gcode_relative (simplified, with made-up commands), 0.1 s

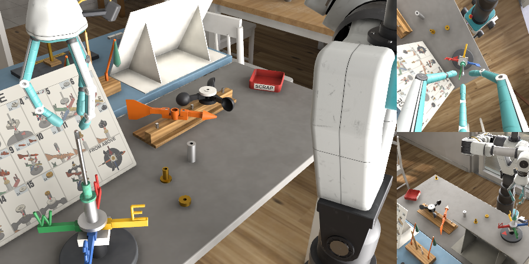R 434 216 1082, 0 0 -100, -34 94 0, 36, tips 0 -25 199, 21 12 200, -21 12 200. Base. Camera -71 625 1462, 45 -70 -55, -84 -54 0

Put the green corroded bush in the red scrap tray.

G91 G1 X0.0 Y0.0 Z-16.9 A0.0 B0.0 C0.0 S36.2
